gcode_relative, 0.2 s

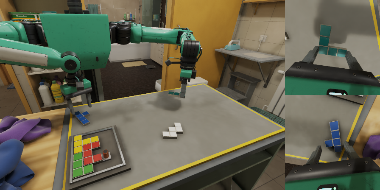R 433 -33 64, 0 0 -100, 44 -90 0, 68. L 484 462 93, 0 0 -100, -79 61 0, 82. Camera 1032 50 427, -83 29 -48, 33 95 1

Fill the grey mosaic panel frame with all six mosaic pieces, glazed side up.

T1 G91 G1 X0.0 Y-0.1 Z0.0
T2 G91 G1 X29.4 Y-51.9 Z0.3 A-0.4 B-0.1 C4.8 S72.2
